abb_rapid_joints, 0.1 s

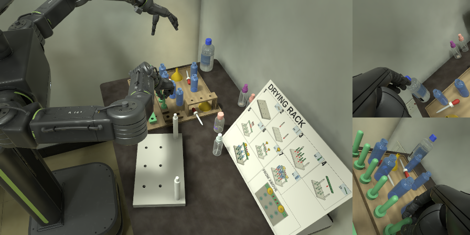R joints 94 20 -107 101 56 -54 66, 524 43 91, 0 0 -100, 87 50 0, 4, tips 12 31 104, 20 49 105, 5 45 104, -8 33 50, -18 33 45. L joints 99 60 -84 106 69 -69 51, 581 244 264, 10 -9 -99, -99 1 -10, 81, tips 13 10 103, 18 -89 104, 3 -90 105, -11 -90 102, -24 -88 86. Torso joints 634. Base. Camera 383 -762 875, 15 65 -75, 97 -24 -1
T_ROB_R: MoveAbsJ [94.1,20.0,-107.0,101.0,55.7,-53.6,66.4], vmax, fine, tool0;
T_ROB_R: g_MoveTo 3.9;
T_ROB_R: Set_thumb [12.1,30.5,104.4];
T_ROB_R: Set_index [20.4,48.6,105.5];
T_ROB_R: Set_middle [4.7,45.4,104.4];
T_ROB_R: Set_ring [-8.4,33.2,49.8];
T_ROB_R: Set_little [-17.8,32.8,44.9];
T_ROB_L: MoveAbsJ [98.8,59.7,-84.3,105.5,69.4,-68.6,50.5], vmax, fine, tool0;
T_ROB_L: g_MoveTo 80.6;
T_ROB_L: Set_thumb [12.6,10.3,103.3];
T_ROB_L: Set_index [17.7,-89.1,104.2];
T_ROB_L: Set_middle [3.3,-89.6,105.2];
T_ROB_L: Set_ring [-10.5,-90.1,102.1];
T_ROB_L: Set_little [-23.7,-87.9,85.7];
Set_torso [633.8];
Set_base [0.0,0.0,0.0];

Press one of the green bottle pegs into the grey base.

T_ROB_R: MoveAbsJ [96.2,20.1,-106.8,101.4,58.2,-54.0,65.6], vmax, fine, tool0;
T_ROB_R: g_MoveTo 0.0;
T_ROB_R: Set_thumb [13.5,39.8,101.8];
T_ROB_R: Set_index [18.9,42.1,103.1];
T_ROB_R: Set_middle [4.6,42.8,103.2];
T_ROB_R: Set_ring [-8.4,34.3,48.3];
T_ROB_R: Set_little [-17.7,33.8,43.4];
T_ROB_L: MoveAbsJ [99.2,59.5,-84.1,105.3,69.8,-69.0,50.3], vmax, fine, tool0;
Set_torso [629.9];
Set_base [0.0,-0.1,0.0];
